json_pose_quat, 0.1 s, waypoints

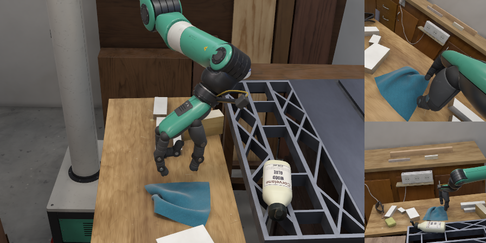R 266 -677 64, 2 -12 -99, -96 -28 1, 31, tips 22 23 153, 22 94 154, 9 54 93. Camera 256 -1467 718, 1 83 -56, 100 0 2
{"arm": {"position": [0.266, -0.677, 0.064], "rotation": [0.041, 0.798, -0.600, 0.044], "gripper": 0.031, "thumb": [0.022, 0.023, 0.153], "index": [0.022, 0.094, 0.154], "middle": [0.009, 0.054, 0.093]}}

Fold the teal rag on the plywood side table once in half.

{"arm": {"position": [0.268, -0.679, 0.055], "rotation": [0.043, 0.753, -0.654, 0.050], "thumb": [0.022, 0.022, 0.153], "index": [0.022, 0.093, 0.154]}}
